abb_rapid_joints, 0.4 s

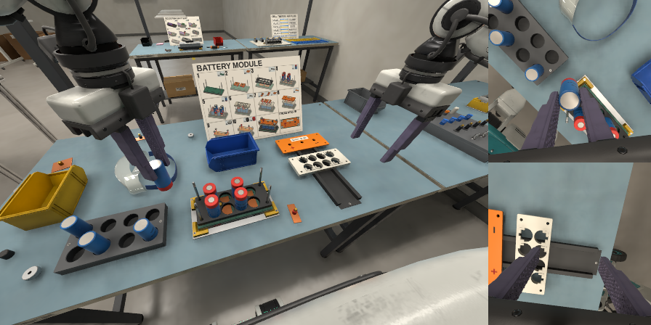R joints 122 80 -102 104 -80 108 -65, 379 -443 150, 0 0 -100, -100 0 0, 92. L joints 124 25 -103 98 -59 90 -54, 415 85 184, -1 1 -100, 84 -54 -1, 31. Torso joints 305. Base. Camera 148 -23 426, 68 -20 -71, -28 -96 0
T_ROB_R: MoveAbsJ [121.8,80.4,-101.6,104.0,-80.0,108.0,-65.1], vmax, fine, tool0;
T_ROB_R: g_MoveTo 91.7;
T_ROB_L: MoveAbsJ [123.9,25.5,-102.5,97.7,-59.3,89.8,-54.3], vmax, fine, tool0;
T_ROB_L: g_MoveTo 31.2;
Set_torso [305.0];
Set_base [0.0,0.0,0.0];

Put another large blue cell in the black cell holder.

T_ROB_L: MoveAbsJ [126.6,9.6,-101.6,82.2,-53.8,91.0,-36.9], vmax, fine, tool0;
T_ROB_L: g_MoveTo 21.1;
Set_base [-0.1,0.1,0.0];
